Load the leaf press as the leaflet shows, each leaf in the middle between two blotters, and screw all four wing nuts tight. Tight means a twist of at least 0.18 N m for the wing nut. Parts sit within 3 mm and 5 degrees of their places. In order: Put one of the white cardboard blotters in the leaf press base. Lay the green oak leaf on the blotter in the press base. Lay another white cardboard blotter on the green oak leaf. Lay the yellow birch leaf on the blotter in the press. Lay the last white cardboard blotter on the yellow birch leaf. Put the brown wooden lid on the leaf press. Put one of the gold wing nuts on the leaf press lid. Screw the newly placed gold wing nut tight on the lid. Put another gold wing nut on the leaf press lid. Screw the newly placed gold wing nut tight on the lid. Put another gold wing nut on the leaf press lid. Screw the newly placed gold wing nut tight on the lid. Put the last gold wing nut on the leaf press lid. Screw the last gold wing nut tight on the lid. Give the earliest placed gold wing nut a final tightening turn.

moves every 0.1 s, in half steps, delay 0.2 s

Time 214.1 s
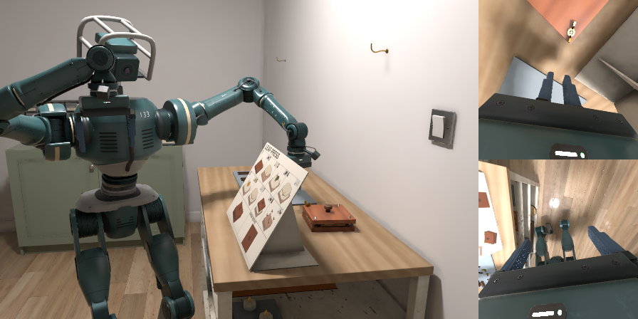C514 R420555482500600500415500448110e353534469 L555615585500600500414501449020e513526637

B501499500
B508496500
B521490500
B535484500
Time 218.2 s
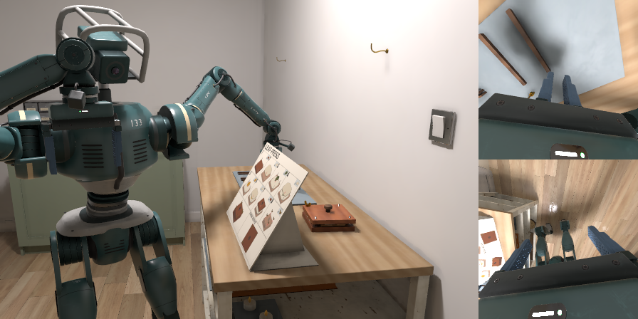C514 R425555432500600500415500448110e359534419 L533619637500600500447500415020e477517617

L486522519e492518512
L496516507e499512507
L500508500e502504501
Le503500500
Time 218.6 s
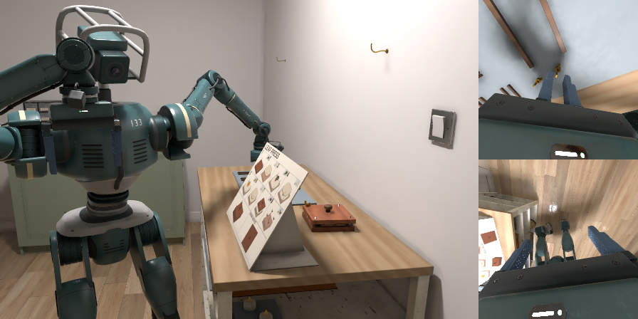C514 R425555432500600500415500448110e359534419 L527623644500600500450500413020e475521620

hold
hold
L502508501500504500492
L502516501500506500500
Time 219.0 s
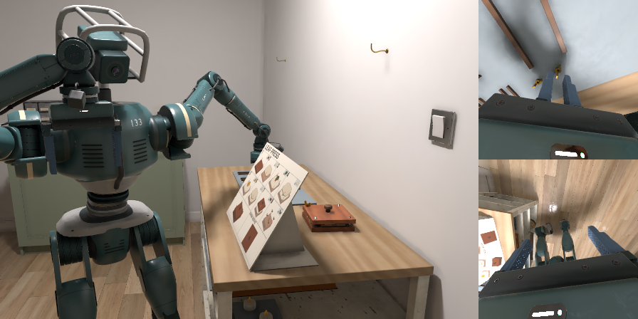C514 R425555432500600500415500448110e359534419 L527624644500600500450500413020e475521620

L500526500
L500530500
L500526500
L501518498
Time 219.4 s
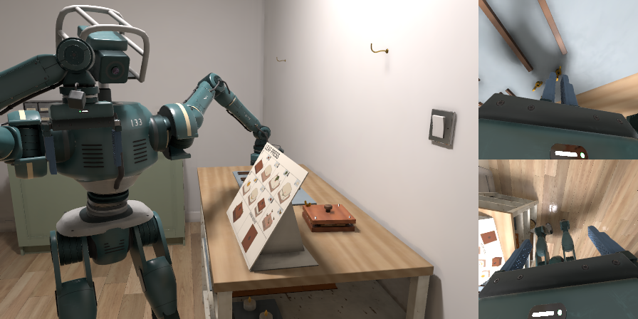C514 R425555432500600500415500448110e359534419 L527628644500600500448500415012e477524621

hold
hold
hold
L499500502500500500488
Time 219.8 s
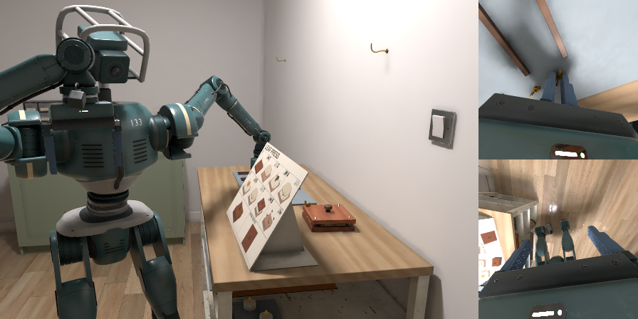C514 R425555432500600500415500448110e359534419 L527631644500600500448500415012e477525621

hold
hold
hold
hold
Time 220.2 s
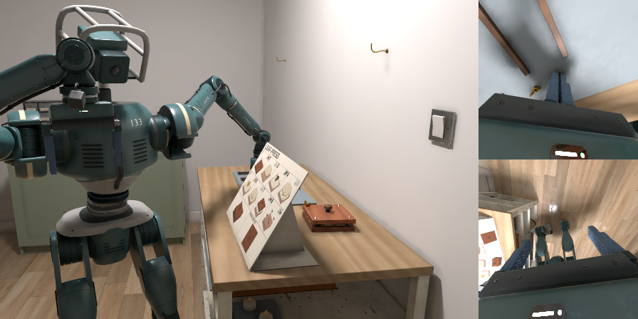C514 R425555432500600500415500448110e359534419 L527631644500600500448500415002e477525621

hold
L501494498
L504486493500494500500
L514476475500476500500
L529470454500456500500
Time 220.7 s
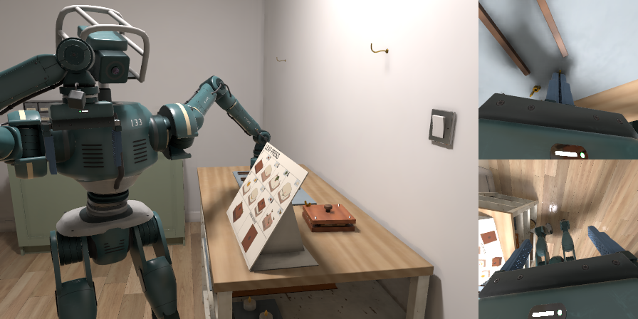C514 R425555432500600500415500448110e359534419 L527630644500600500448500415002e477524620

L546472429500432500500
L559478411500414500500
L564482402500404500500
L565482398500400500500
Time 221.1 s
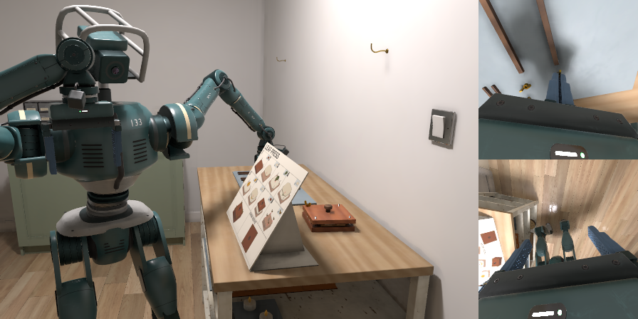C514 R425555432500600500415500448110e359534419 L534624633500600501483501401002e487515612

L565482395498398499500
L565482392498398499500
L566480396500398500500
L564480399500400500500e550490421
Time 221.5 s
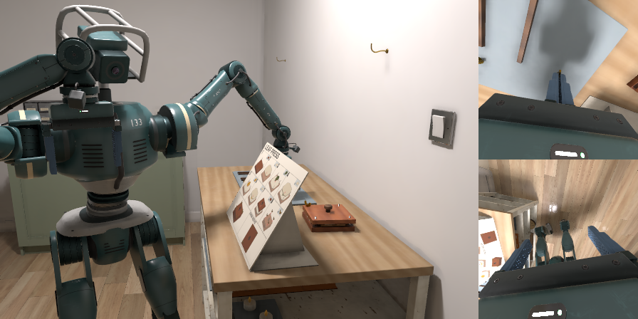C514 R425555432500600500415500448110e359534419 L548621612500600501552501414002e501509595

L564482399498400499500e545494420
L566482396498398499500e545498412
L568482395500398500500
L569480396500400500500
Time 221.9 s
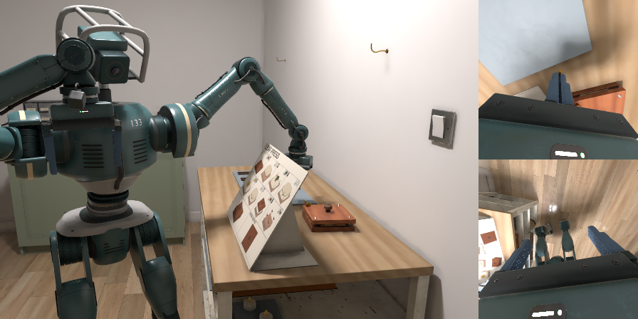C514 R425555432500600500415500448110e359534419 L561617591500600500595500470002e512507577

L568480397498400499500
L567482399498400499500
L567484399498400499500
L565484398500400500500e523538422
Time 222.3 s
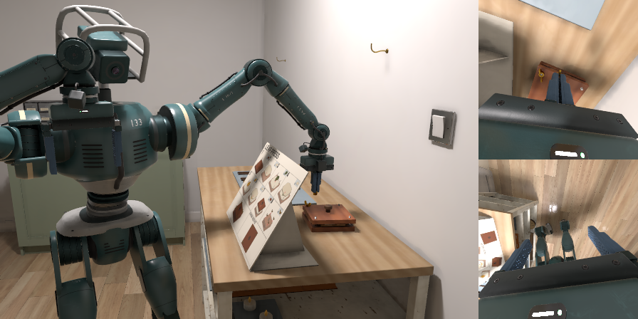C514 R425555432500600500415500448110e359534419 L575613569500600500592500540002e519510556

L561490402500402500500e521546431
L556502411498410499500
L545524430498428499500
L532542451498450499500
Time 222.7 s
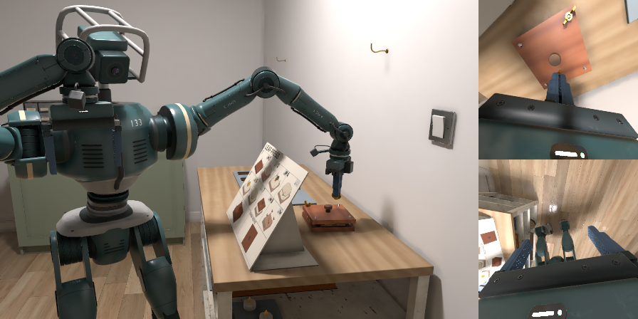C514 R425555432500600500415500448110e359534419 L588611549499600500544500590002e524520540

L515542476500472500500
L507532492
L502516501
hold
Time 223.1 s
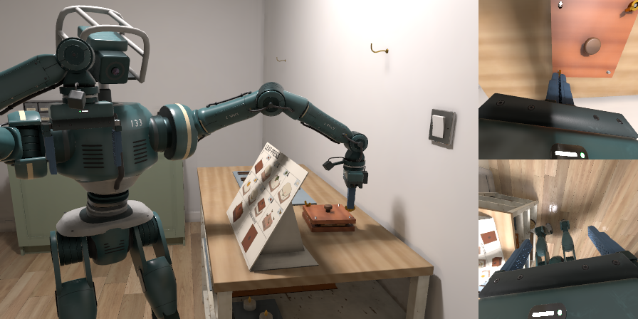C514 R425555432500600500415500448110e359534419 L593618539499600500514500599002e527530536

hold
hold
L502502501501498498500
L503504503
L503506503500500500500
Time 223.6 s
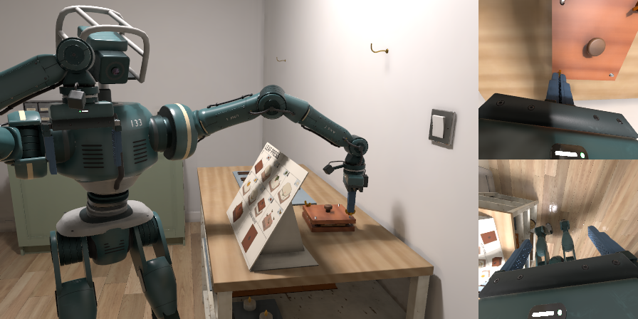C514 R425555432500600500415500448110e359534419 L594619540500600500514500599002e527530536

L502508501
L499508502
L496504502
hold
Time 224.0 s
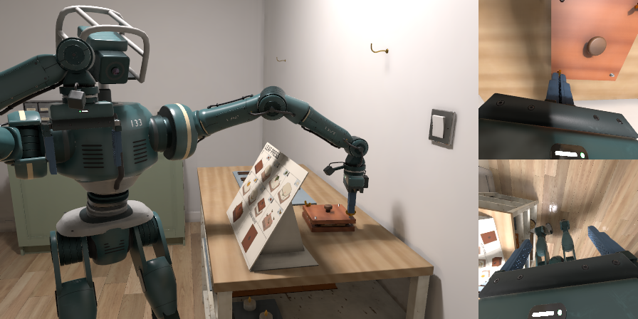C514 R425555432500600500415500448110e359534419 L594621540500600500513500599002e528531536

L496502502
L497502500
L500504500
L500504500500500500500
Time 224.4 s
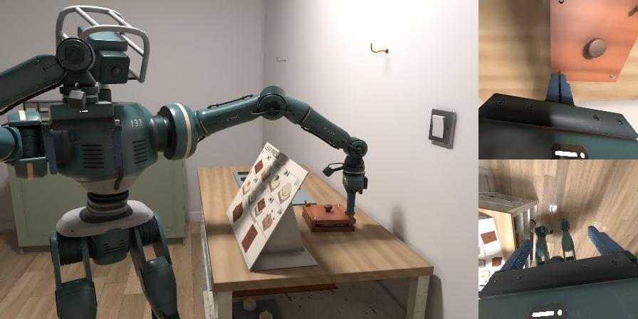C514 R425555432500600500415500448110e359534419 L593621540500600500513500599002e527530536

hold
hold
L502504501500550500500e503494527
L502504501500598500500e505490552
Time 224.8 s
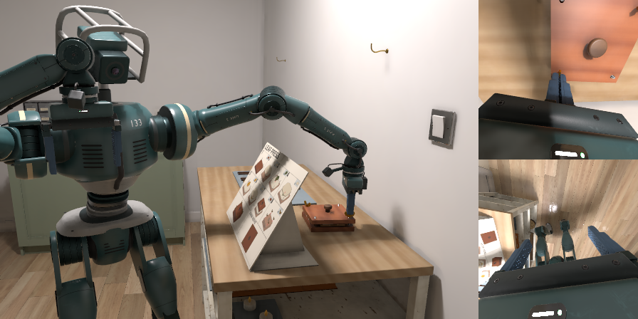C514 R425555432500600500415500448110e359534419 L593621540500600500513500599002e527531536

L502504501500622500500
L502506501500626500500
L502506501500626500500
L502506501500626500500
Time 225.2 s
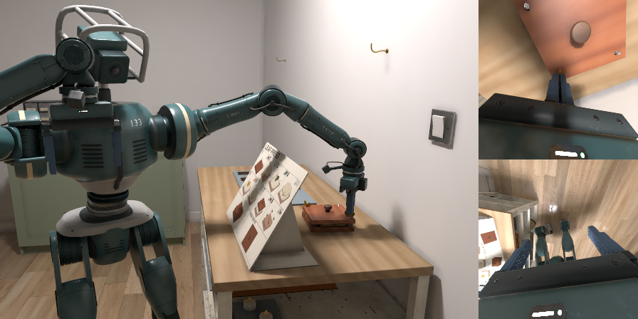C514 R425555432500600500415500448110e359534419 L594621540500600500571500570002e528529545

L502506501500626500500
L502506501500626500500
L502506501500626500500
L502506501500626500500
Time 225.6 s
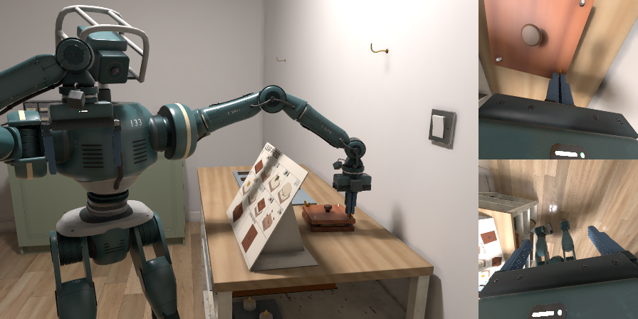C514 R425555432500600500415500448110e359534419 L594621540500600500599500488002e529530552

L502506501500626500500
L502506501500626500500
L503506500500626500500
L504506501500626500500
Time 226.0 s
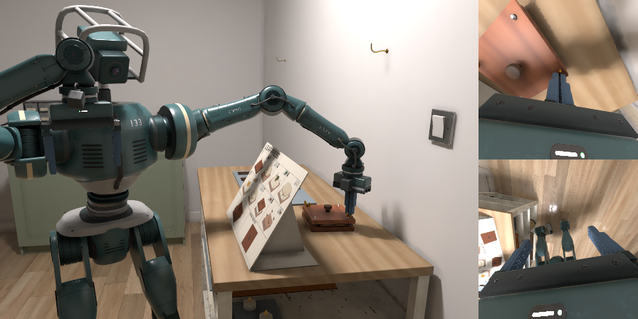C514 R425555432500600500415500448110e359534419 L594621540499600500553501415002e529532558

L504506501500626500500
L503506500500624500500
L502506501500624500500
L500506500500626500500
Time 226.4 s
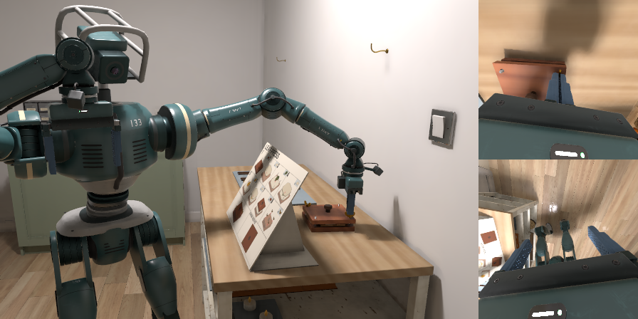C514 R425555432500600500415500448110e359534419 L594621540500600501467501406002e530535563

L502506501499626502500
L502506501499626502500e501512511
L500506500500626500500
L500506500500626500500
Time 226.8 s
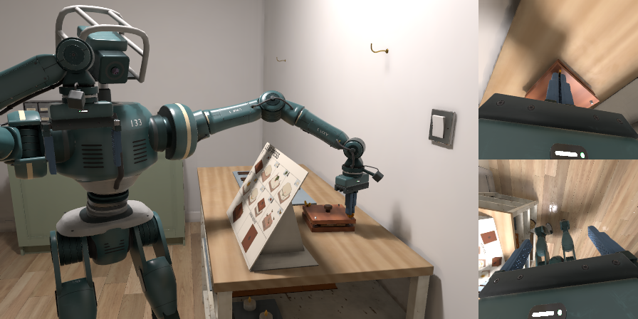C514 R425555432500600500415500448110e359534419 L593622540500600500406500466002e530537567

L500506500500626500500
L500506500502626501500
L500506500500626500500
L500506500500610500540
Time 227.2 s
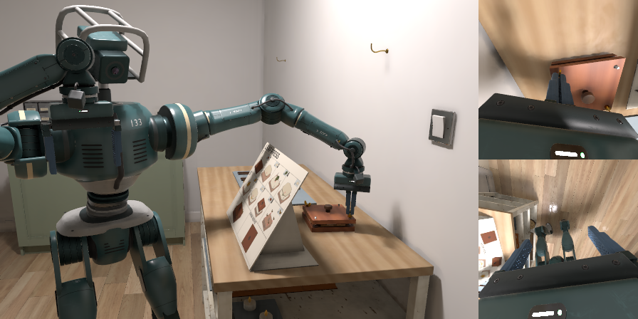C514 R425555432500600500415500448110e359534419 L593622540501600500414501552002e530539569

L499504502500528500500
L499500502500436500500
L498494499500386500500
L498494499500376500500
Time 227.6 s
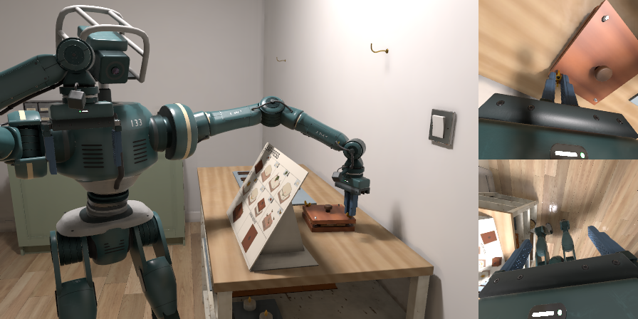C514 R425555432500600500415500448110e359534419 L593622540501600500445501584021e530540570

L499498502500374500500
L499500502500374500500
L500500500500376500500
L501500498498376499500
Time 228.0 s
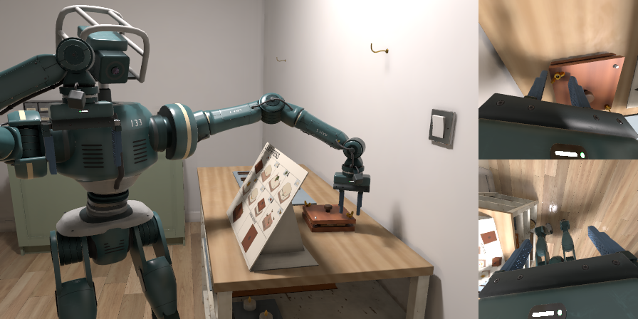C514 R425555432500600500415500448110e359534419 L593622540501600501401500510042e530537568

L500500500498376499500
L498500499500376500500
L500500500500376500500
L500500500500376500500
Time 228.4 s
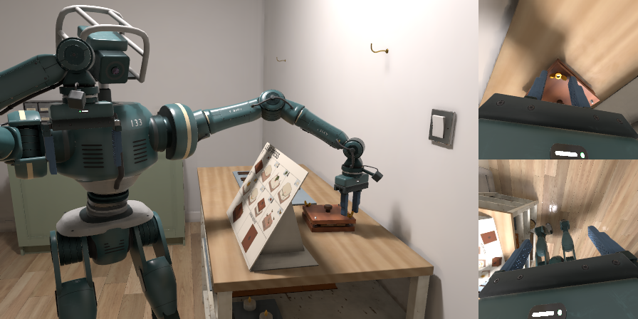C514 R425555432500600500415500448110e359534419 L593621540500600500429501430042e530534564

L500500500500374500500
L500500500500374500500
L500500500500376500500
L500500500500376500500
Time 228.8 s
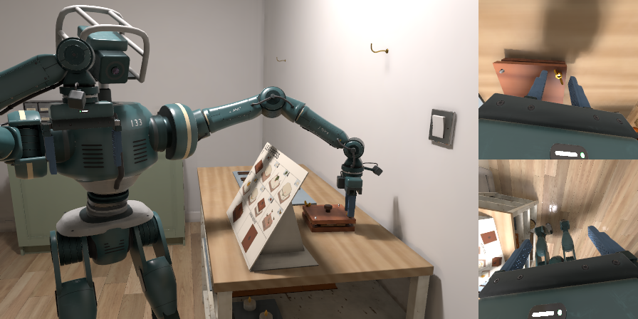C514 R425555432500600500415500448110e359534419 L593622540500600500511500401042e529532559

L500500500500376500500
L500498500500376500500
L500498500500376500500
L498500499500376500500
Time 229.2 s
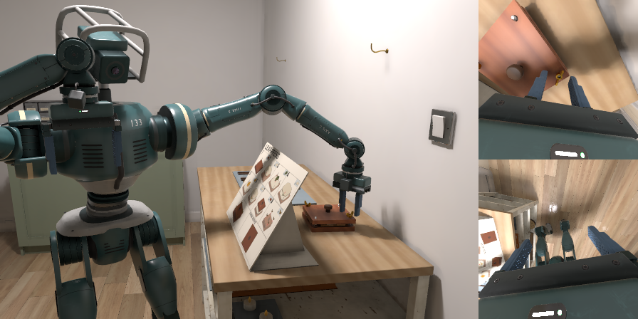C514 R425555432500600500415500448110e359534419 L594622540500600500584500446042e529530553

L500502500500376500500
L501500498500376500500
L500500500500376500500e498500477
L500500500500376500500
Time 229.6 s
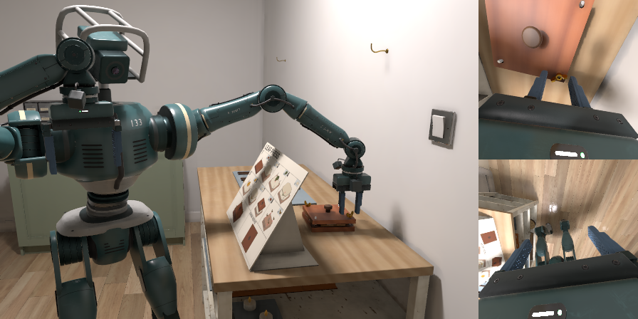C514 R425555432500600500415500448110e359534419 L593621540500600500595500531042e528529547

L499500502500376500500
L500500500500384500460
L498500499500424500460
L500500500500470500461
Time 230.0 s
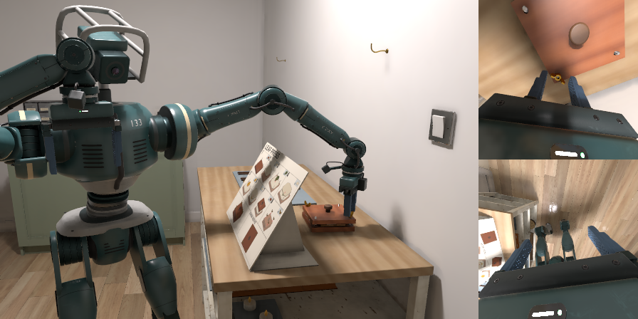C514 R425555432500600500415500448110e359534419 L593621540500600500536500593042e528529542

hold
hold
hold
hold
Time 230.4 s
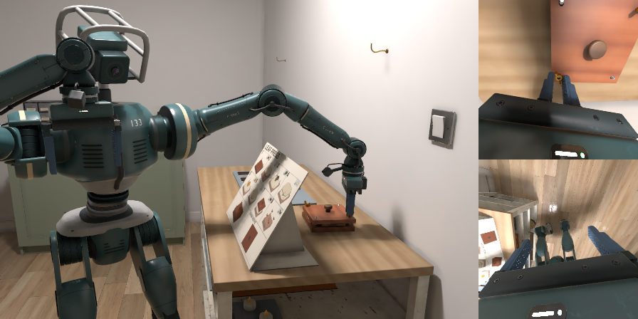C514 R425555432500600500415500448110e359534419 L593621540500600500513500599008e528529541

hold
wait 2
L501502498500550500500
L500504497500598500500
L500506497500622500500
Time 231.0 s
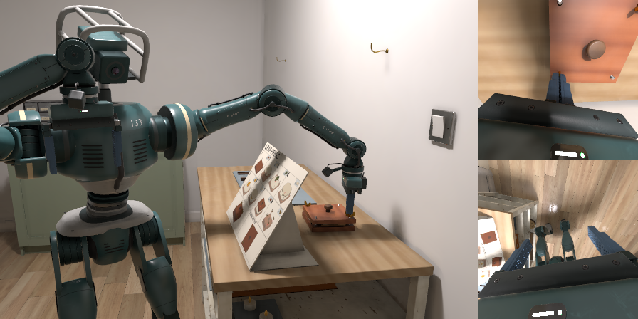C514 R425555432500600500415500448110e359534419 L593621541500600500516500599002e528529541

L498508499499626502500
L498510499499626502500
L498510499499626502500
L498510499499626502500
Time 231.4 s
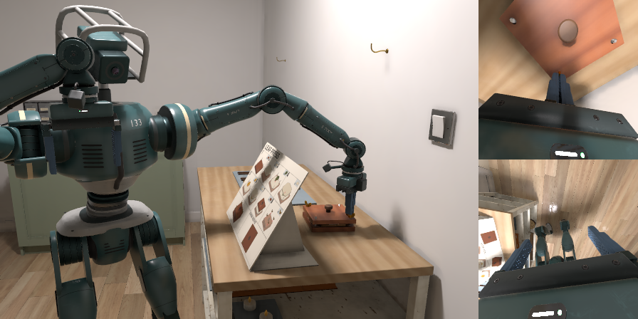C514 R425555432500600500415500448110e359534419 L594621540500600500586500552002e529529548

L497510500500626503500
L496510499500626503500
L494510500500626503500
L494510500500626503500
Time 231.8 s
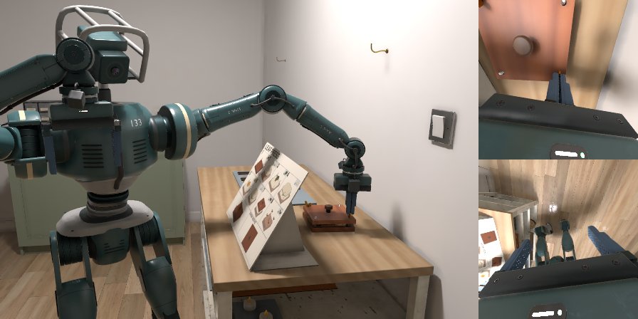C514 R425555432500600500415500448110e359534419 L594621540500600500594500466002e529530555

L496510502500626503500
L495510503500626503500
L495508503502626501500
L493508505502626501500
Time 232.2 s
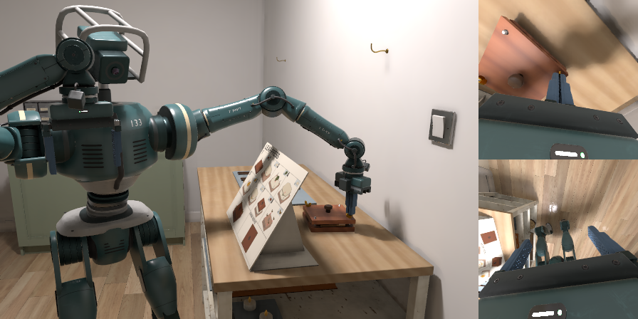C514 R425555432500600500415500448110e359534419 L594621539501600500532500405002e530533560

L495508506502626501500
L496508507502626501500
L496508507502626501500
L498508506502626501500
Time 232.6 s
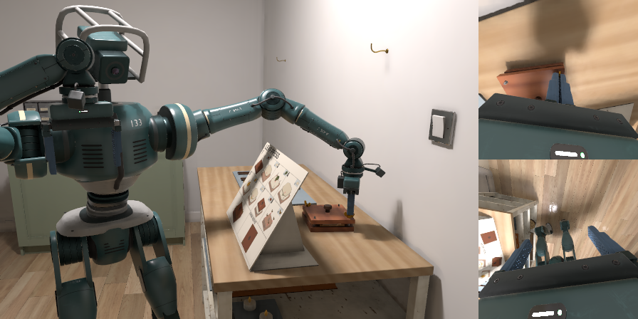C514 R425555432500600500415500448110e359534419 L593622539501600500447501415002e530536566

L499508507504626501500
L500508506503626500500
L502508507503624500500
L502508507503624500500
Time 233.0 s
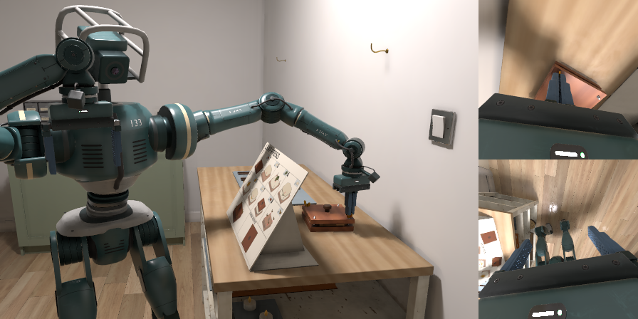C514 R425555432500600500415500448110e359534419 L593622539501600500401501489002e530539569

L503508505503626500500
L502506504502626501500
L503504503500610500540
L503504503500528500500
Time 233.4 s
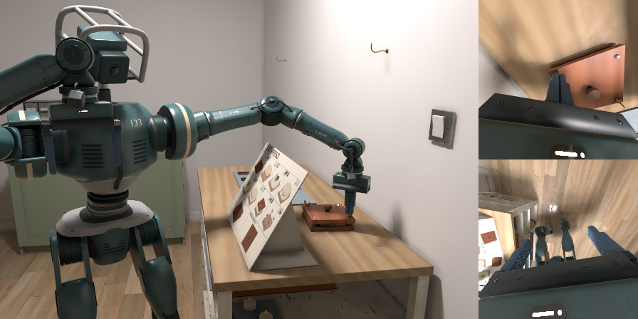C514 R425555432500600500415500448110e359534419 L593622540500600500428500570002e530541571

L503502503501438498500
L504498501501388498500
L504498501500376500500
L503500500500376500500
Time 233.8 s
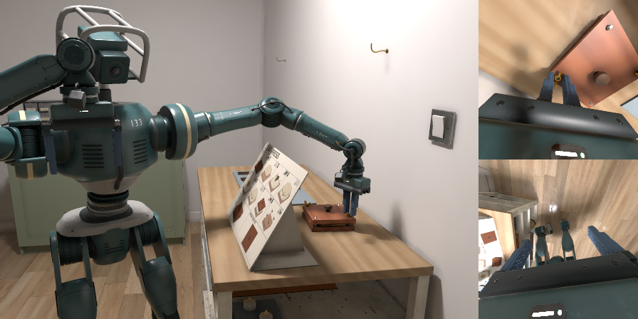C514 R425555432500600500415500448110e359534419 L593622540501600500429500571027e530540570

L500500500500376500500
L500498500498376499500
L500500500498376499500
L498500499500376500500
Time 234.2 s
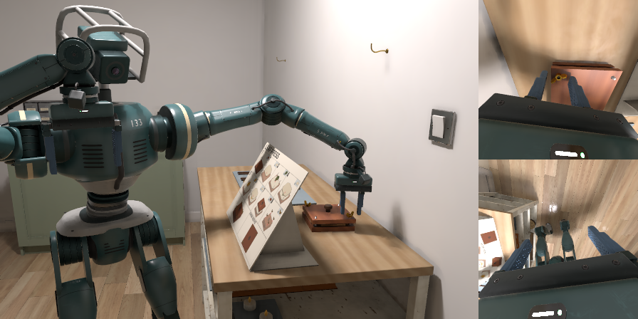C514 R425555432500600500415500448110e359534419 L594622540500600501400500490042e530538567

L498500499500376500500
L501500498500376500500
L500500500500386500460
L500500500500426500460
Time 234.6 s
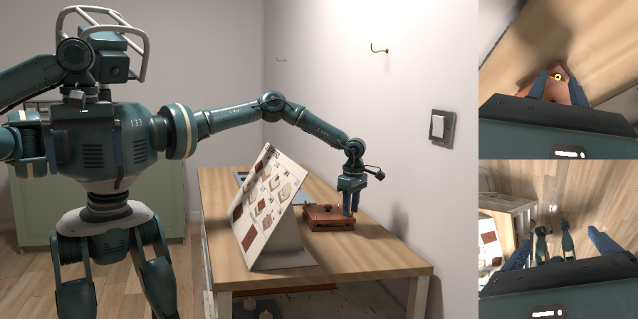C514 R425555432500600500415500448110e359534419 L594622540500600501445501417042e530535564

L500500500500470500460
L500500500500496500467
hold
hold
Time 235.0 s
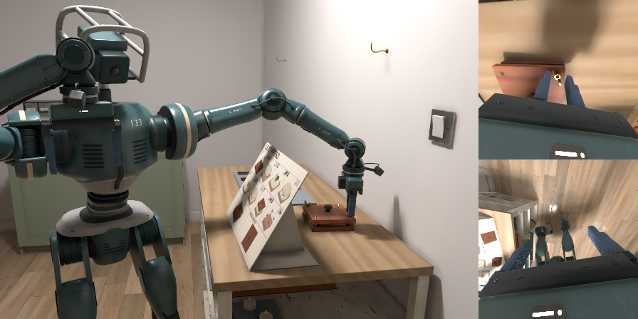C514 R425555432500600500415500448110e359534419 L594622540500600501486501401019e530534562

L500500500500500500500
hold
hold
hold
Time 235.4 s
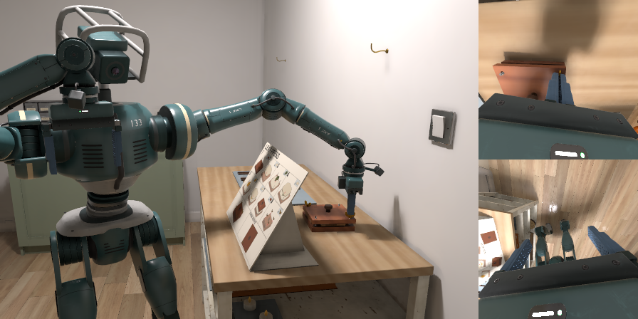C514 R425555432500600500415500448110e359534419 L594622540500600501486500401002e530534562

L500502500500544500500
L500504500500588500500
L499506502500608500500
L499508502500610500500
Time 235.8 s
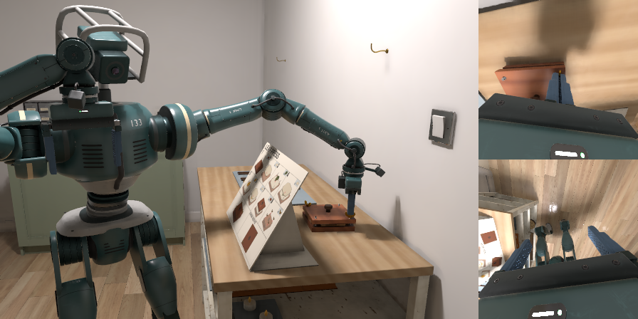C514 R425555432500600500415500448110e359534419 L594622540500600501457501410002e530535564

L499508502500612500500
L499508502500612500500
L499508502500610500500
L500508503502610501500
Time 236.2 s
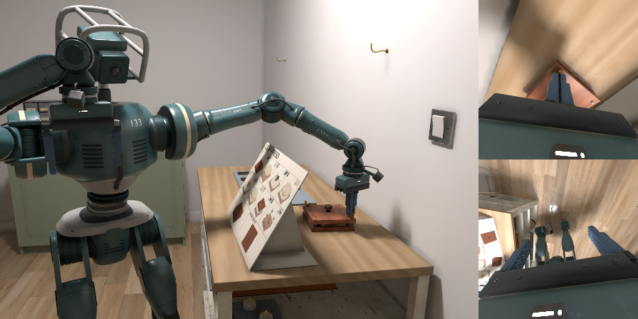C514 R425555432500600500415500448110e359534419 L594622540501600500406501466002e530538567

L500508503502612501500
L502508501502612501500
L502508501500610500500
L503508503500610500500
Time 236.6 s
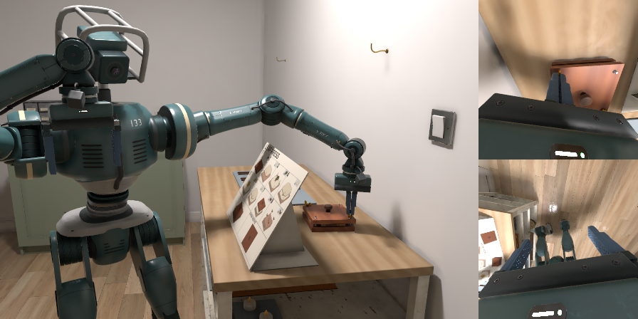C514 R425555432500600500415500448110e359534419 L593622540501600500410500543002e530540569

L503508503500610500500
L503508503500612500500
L503506503500612500500
L503504503500596500540
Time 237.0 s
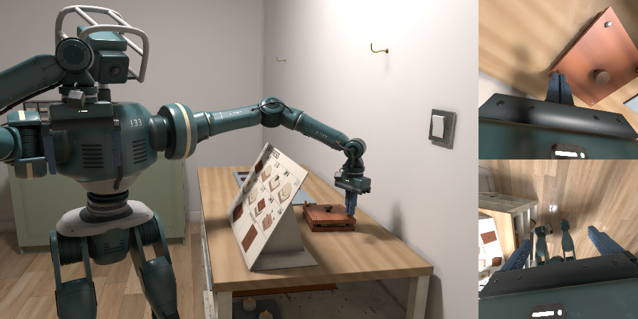C514 R425555432500600500415500448110e359534419 L593622540500600500467500594002e530542571

L502504501501518498500
L500500500500432500500
L498496499500384500500
L497498500500376500500
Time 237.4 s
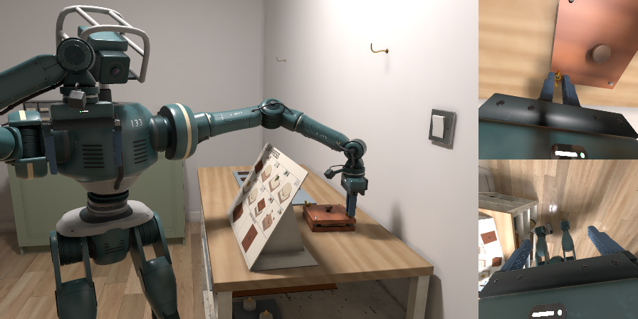C514 R425555432500600500415500448110e359534419 L594622541500600500483500599025e530542571

L497500500500376500500e497492500
L500500500498376499500
L502500501500374500500
L500500500500374500500
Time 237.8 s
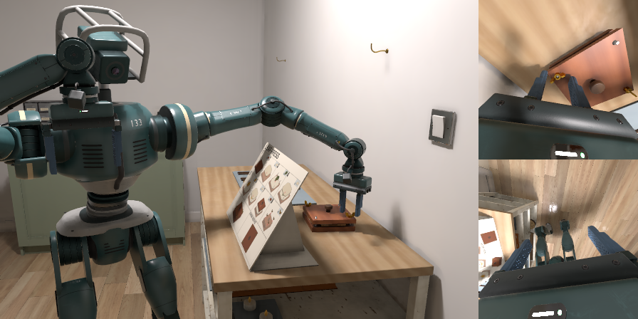C514 R425555432500600500415500448110e359534419 L593622540501600500413500549042e530540570

L500500500500376500500
L498500499500376500500
L500500500500376500500
L500500500500376500500
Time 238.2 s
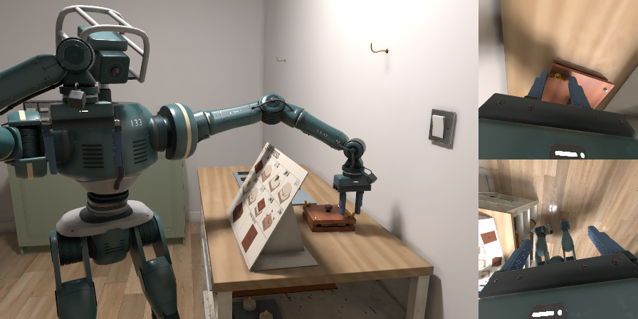C514 R425555432500600500415500448110e359534419 L593622540500600500407500463042e530538567

L500500500500376500500
L500500500501374498500
L500500500500374500500
L500500500500376500500
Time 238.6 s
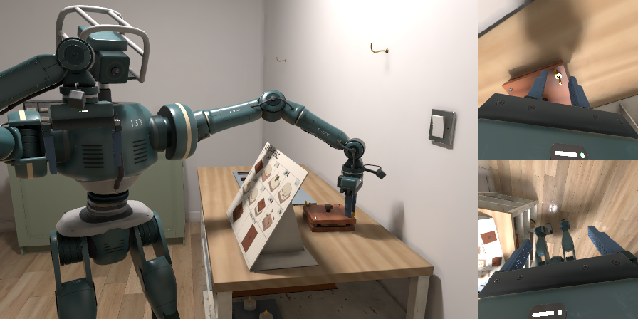C514 R425555432500600500415500448110e359534419 L594622540500600501471501404042e530535564

L500500500500376500500
L500500500500376500500
L500500500500376500500
L500500500500376500500
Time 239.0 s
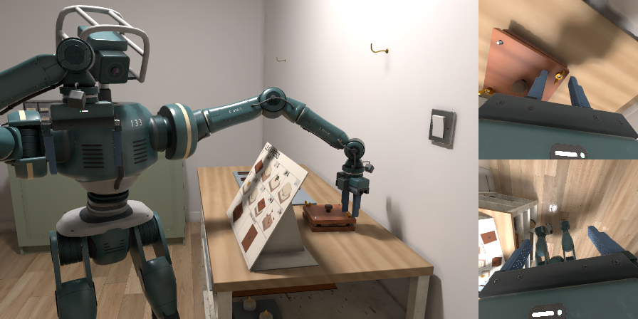C514 R425555432500600500415500448110e359534419 L594622540500600500556500417042e530532559

L500500500500376500500
L500500500500376500500
L500500500500376500500
L500500500500376500500
